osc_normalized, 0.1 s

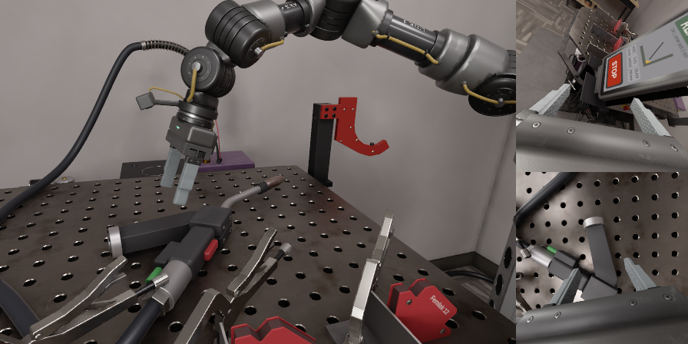R 483 -763 104, 28 -19 -94, -57 -82 0, 78. L 444 -1 237, 37 -72 -59, -70 -63 33, 110. Camera 902 -395 327, -85 -41 -33, -44 90 3

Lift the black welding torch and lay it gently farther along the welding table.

[0.009, -0.001, -0.014, 0.000, 0.000, 0.000, -0.42, 0.000, 0.000, 0.000, 0.000, 0.000, 0.000, -1.00]
